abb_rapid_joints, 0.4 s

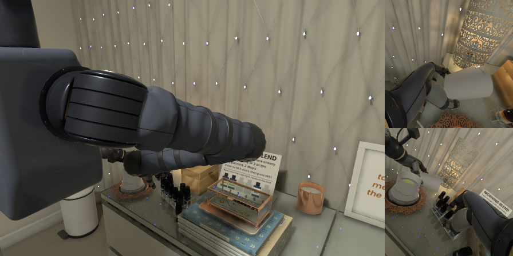R joints 70 21 -116 122 -1 -83 110, 416 30 108, 28 18 -94, 92 23 31, 13, tips 15 27 124, 15 67 125, 6 44 72, -10 41 65, -21 39 59. L joints 68 53 -118 89 138 24 12, 586 237 40, 31 -68 -67, -91 -41 -1, 70, tips 15 -4 124, 24 -90 125, 6 -88 125, -10 -40 66, -21 -39 60. Torso joints 754. Base. Camera -145 -527 545, 78 55 -28, 57 -82 -1
T_ROB_R: MoveAbsJ [69.5,20.5,-116.0,122.5,-1.4,-82.8,110.5], vmax, fine, tool0;
T_ROB_R: g_MoveTo 12.9;
T_ROB_R: Set_thumb [15.4,27.3,124.1];
T_ROB_R: Set_index [14.9,67.0,125.1];
T_ROB_R: Set_middle [6.5,43.5,72.3];
T_ROB_R: Set_ring [-10.3,40.5,65.2];
T_ROB_R: Set_little [-21.4,38.9,58.9];
T_ROB_L: MoveAbsJ [68.3,53.0,-118.4,88.6,138.3,23.8,12.2], vmax, fine, tool0;
T_ROB_L: g_MoveTo 70.0;
T_ROB_L: Set_thumb [14.8,-3.8,124.3];
T_ROB_L: Set_index [23.9,-89.6,125.3];
T_ROB_L: Set_middle [6.0,-88.0,125.5];
T_ROB_L: Set_ring [-10.2,-40.4,66.1];
T_ROB_L: Set_little [-21.1,-38.6,60.1];
Set_torso [754.1];
Set_base [0.0,0.0,0.0];

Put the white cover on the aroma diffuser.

T_ROB_R: MoveAbsJ [49.2,10.0,-114.9,117.4,-29.9,-100.1,120.5], vmax, fine, tool0;
T_ROB_R: g_MoveTo 13.0;
T_ROB_R: Set_thumb [15.6,27.7,124.1];
T_ROB_R: Set_index [14.7,66.8,125.0];
T_ROB_R: Set_middle [6.4,43.7,74.2];
T_ROB_R: Set_ring [-10.4,40.6,65.3];
T_ROB_R: Set_little [-20.9,38.8,59.3];
T_ROB_L: MoveAbsJ [68.3,53.0,-118.4,88.6,138.4,23.9,12.1], vmax, fine, tool0;
T_ROB_L: g_MoveTo 52.3;
T_ROB_L: Set_thumb [16.9,-35.3,120.9];
T_ROB_L: Set_index [22.9,-74.9,125.3];
T_ROB_L: Set_middle [6.0,-75.1,123.5];
T_ROB_L: Set_ring [-10.2,-40.4,63.1];
T_ROB_L: Set_little [-20.1,-38.6,57.1];
